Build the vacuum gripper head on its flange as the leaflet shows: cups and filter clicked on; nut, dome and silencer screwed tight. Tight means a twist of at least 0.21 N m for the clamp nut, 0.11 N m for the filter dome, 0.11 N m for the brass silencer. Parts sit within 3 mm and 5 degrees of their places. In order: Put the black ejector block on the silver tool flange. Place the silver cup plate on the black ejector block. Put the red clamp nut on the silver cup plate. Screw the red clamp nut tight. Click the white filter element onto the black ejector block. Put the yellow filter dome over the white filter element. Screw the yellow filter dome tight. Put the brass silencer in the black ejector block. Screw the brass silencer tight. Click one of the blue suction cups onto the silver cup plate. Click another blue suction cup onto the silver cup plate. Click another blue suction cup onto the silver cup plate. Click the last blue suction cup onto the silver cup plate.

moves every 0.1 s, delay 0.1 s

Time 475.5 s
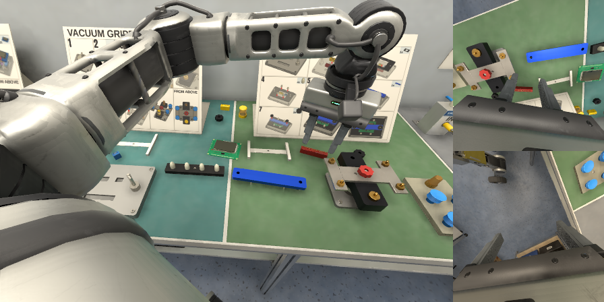C545 R621558241500600500540500592110e602490172 L548574331501600500416501554043e476527342 E536546

L434501513499486501493
L432500510499486501500
L430499508499486501500
L430500508500486501500
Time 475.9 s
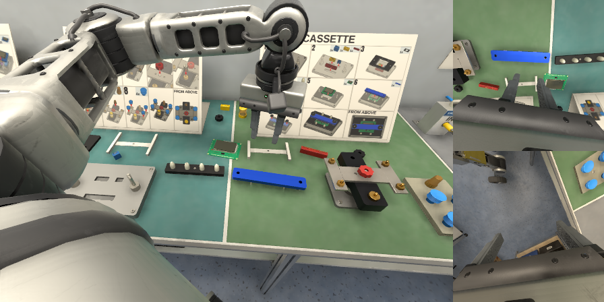C545 R621558241500600500540500592110e602490172 L520574337501600500406501535036e448528344 E536546

L431501508500486501500
L431501507499486501500
L432500505499486500500
L432500504500486500500
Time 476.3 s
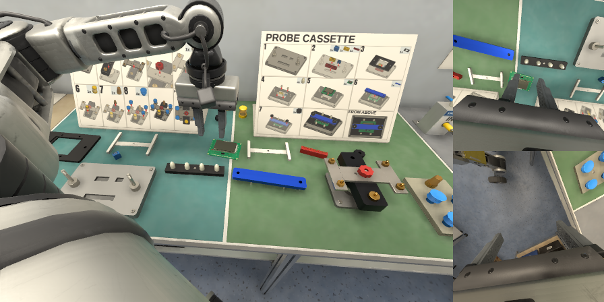C545 R621558241500600500540500592110e602490172 L490574341501600500401501515036e419529334 E536546

L432500503500486501500
L432500502499486501500
L433500501499486501500e464501445
L433500500500486501500e471503445
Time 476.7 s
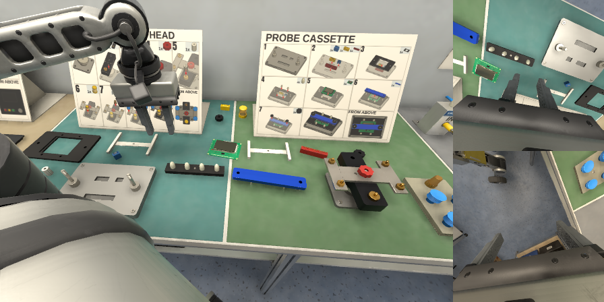C545 R621558241500600500540500592110e602490172 L461573342501600500400501494036e396528312 E536546

L433500498500486501500e477504446
L433500497500486501500e484502447
L433500496500486500500e489502452
L432500496500486500500e494501457
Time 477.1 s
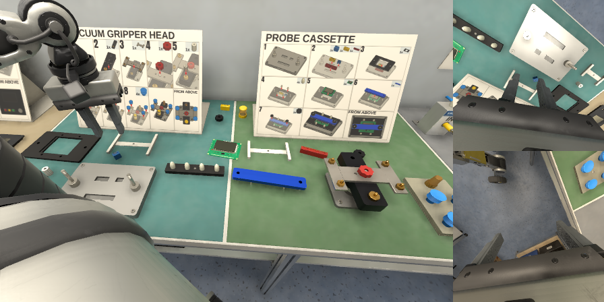C545 R621558241500600500540500592110e602490172 L432574342501600500404501474036e386529288 E536546

L432504495500486501500e497502464
L432516495500486501500e499503469
L434528495500487501500e500504475
L442538496500488501500e501506484
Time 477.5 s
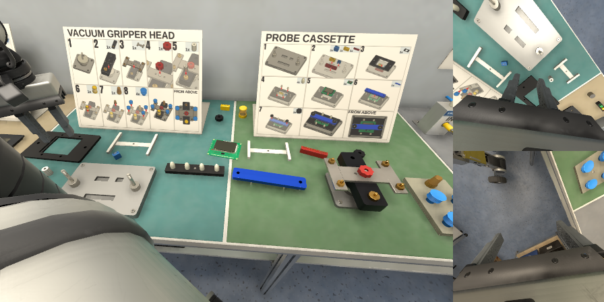C545 R621558241500600500540500592110e602490172 L403576340501600500411501454036e383530272 E536546

L454542497500490501500e501508492
L472538499500494501500e500507498
L488531500e500505502
L497519501e500504501
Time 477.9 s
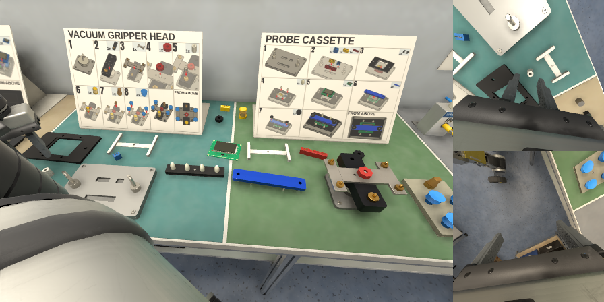C545 R621558241500600500540500592110e602490172 L383593339501600500419501442036e384533267 E536546

L499509501e500501501
hold
hold
hold
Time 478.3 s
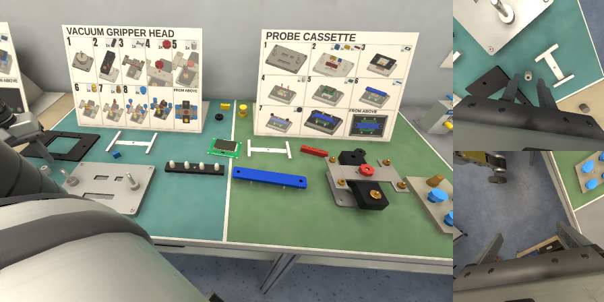C545 R621557241500600500540500592110e602490172 L382597339500600500419500442036e384533267 E536546

hold
L500500501500499500500
L501502501
L501504501
L501505500
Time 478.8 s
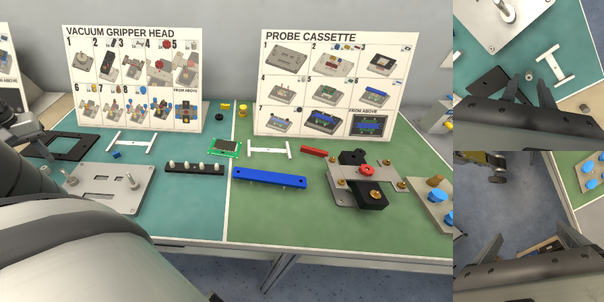C545 R621557241500600500540500592110e602490172 L382598339500600500419500441036e384533268 E536546

L501505500
L501506499
L500505500
L499505500
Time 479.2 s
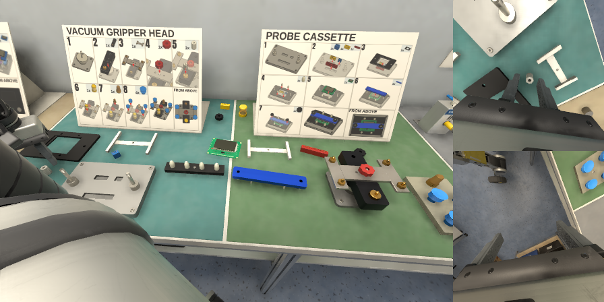C545 R621557241500600500540500592110e602490172 L383600339500600500419500441036e384534268 E536546

L500505500
L500504500
L500504500
L499505500
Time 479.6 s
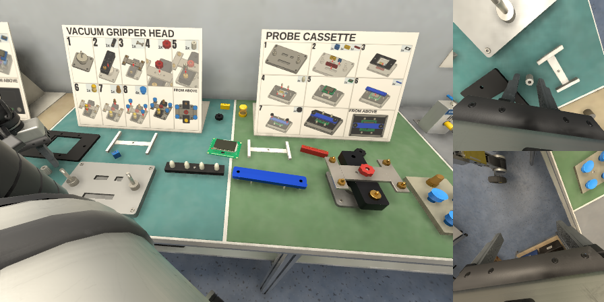C545 R621557241500600500540500592110e602490172 L382602339500600500419500441036e384534268 E536546

L499505500
hold
hold
hold
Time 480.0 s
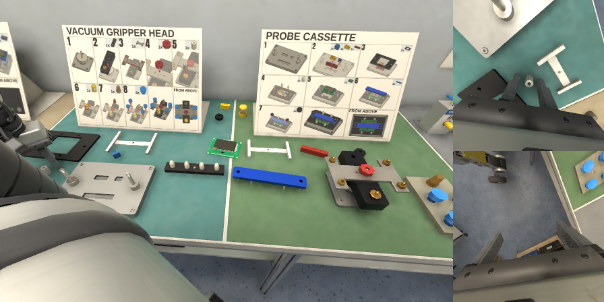C545 R621557241500600500540500592110e602490172 L382603339500600500419500441036e384534269 E536546

L500500500500500500464
hold
hold
hold
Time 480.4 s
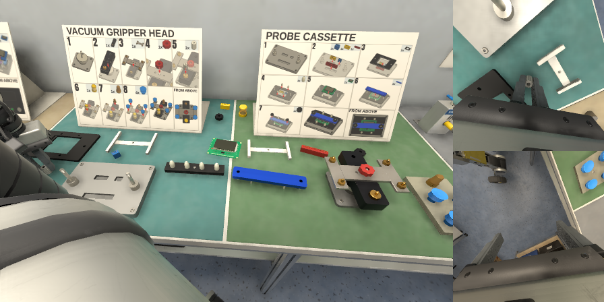C545 R621557241500600500540500592110e602490172 L382603339500600500419500441014e384534269 E536546

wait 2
L500496500
L500489500
L502478499e500497496
L505467500e500496494
L516461502e500494498
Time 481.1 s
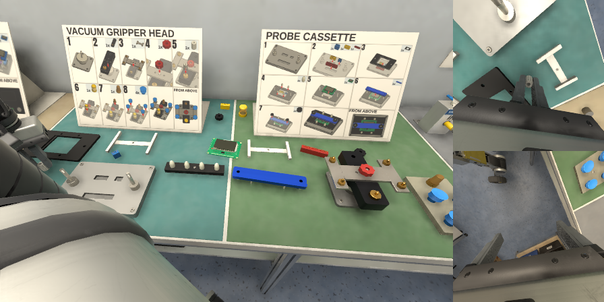C545 R621557241500600500540500592110e602490172 L383598339500600500419500441014e384533268 E536546

Re500500500 L530459503
L546457504e499491509
L558457504
Re499499500 L564456504500500500500e500480524
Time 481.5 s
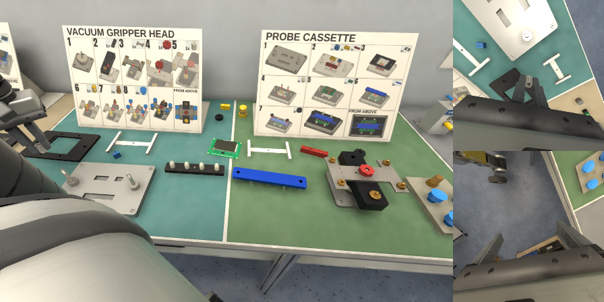C545 R621557241500600500540500592110e602490172 L395581340500600500419500441014e383531269 E536546

L566460505e503476532
L568471505e504480536
L568484504
L567493504
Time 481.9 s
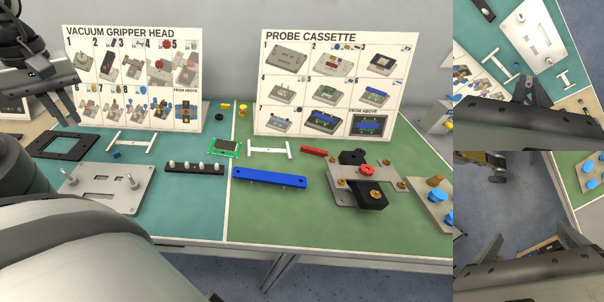C545 R621556241500600500540500592110e602490172 L422564342499600501419500441014e385522281 E536546

L567498504
L567501505
L567502505
L567501504
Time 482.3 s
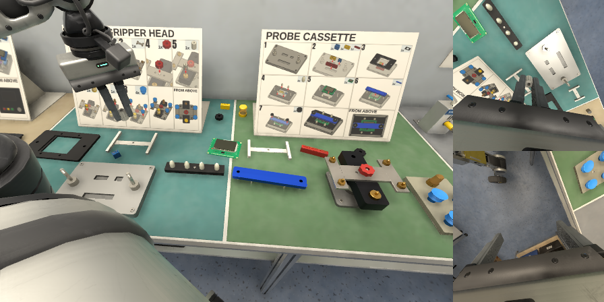C545 R621556241500600500540500592110e602490172 L451562343499600500419500441014e392524305 E536546

L568499503
Re500500500 L568499504e556513553
L566500505e558506544
L559499504e554501533
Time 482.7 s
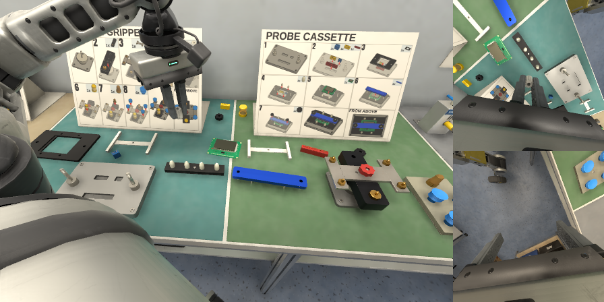C545 R621557241500600500540500592110e602490172 L480562344499600500419499441014e413531330 E536546

L550499503e544495523
L533499503e527491513
Re500501500 L518500502e513492505
hold
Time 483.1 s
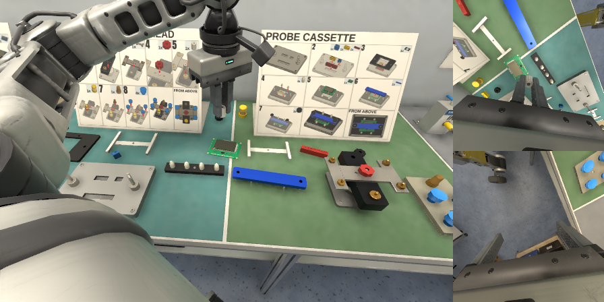C545 R621557241500600500540500592110e602490172 L501562345499600500419500441014e433530340 E536546

hold
L500500500
hold
hold
B500500497
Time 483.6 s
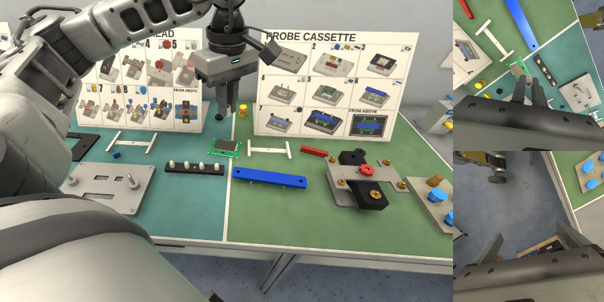C545 R621557241500600500540500592110e602490172 L503562345500600500419500441014e434528341 E536546

B500500490
B500500479
L501500500 B500500468
R500500499 B500500458
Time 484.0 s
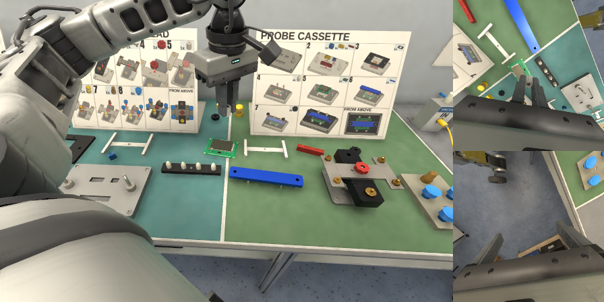C545 R621557241500600500540500592110e602490172 L503562345500600500419500441014e434528341 E536546

B500500449
R500500499 L501500500500501500500 B500500440
B500500433
B500500428
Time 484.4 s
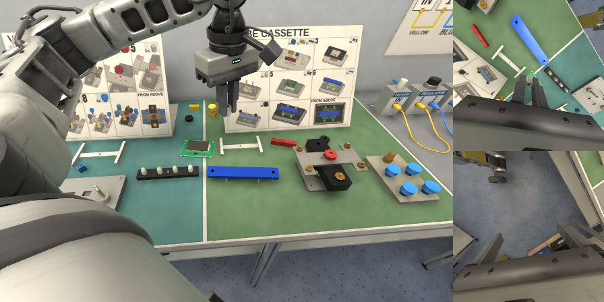C545 R621556240500600500540500592110e602490172 L503562345500600500419500442014e434528341 E536546

R500500499 B500500424
B500500421
B500500420
B500500421
